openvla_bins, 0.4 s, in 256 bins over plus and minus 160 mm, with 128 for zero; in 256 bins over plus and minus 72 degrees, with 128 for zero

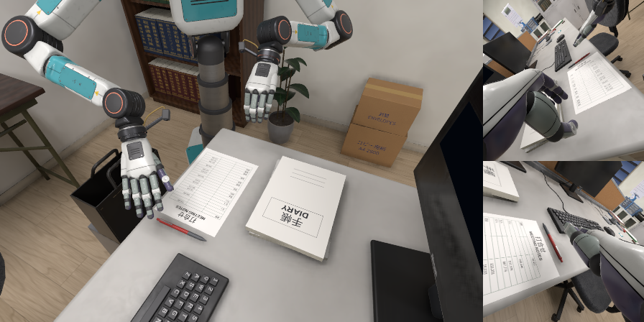R -212 73 667, 11 77 62, 27 58 -77, 27, tips 55 104 74, 27 140 93, 4 151 96, -17 142 92, -40 120 81. L 33 -135 746, -5 81 59, 30 -55 78, 42, tips 15 -18 122, 21 -75 123, 4 -76 123, -12 -77 120, -28 -79 107. Camera 1273, -2 -70 -71

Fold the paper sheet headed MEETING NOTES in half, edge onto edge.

111 122 141 123 111 108 73 128 128 128 128 128 128 128 128 128 128 128 128 128 128 128 118 119 178 110 132 141 96 128 123 128 128 129 128 128 127 128 128 128 128 127 130 128
